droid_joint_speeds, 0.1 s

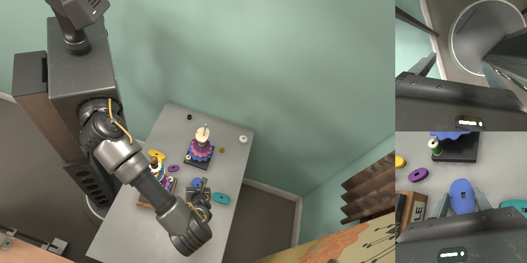R joints 54 57 -121 91 3 11 -136, 392 -296 769, 22 66 -72, 95 -31 1, 55. L joints -43 4 -15 80 -2 -17 130, 44 164 579, 30 -22 -93, -86 -48 -16, 110. Torso joints 848. Base. Camera 153 -683 1967, 24 48 -84, 95 -30 9

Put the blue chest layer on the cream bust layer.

[0.48, 0.43, 0.07, 0.76, -0.44, -0.33, 0.14, 0.53, 0.00, 0.00, 0.00, 0.00, 0.00, 0.00, 0.00, 0.00, 0.000, 0.000, 0.000, 0.00]
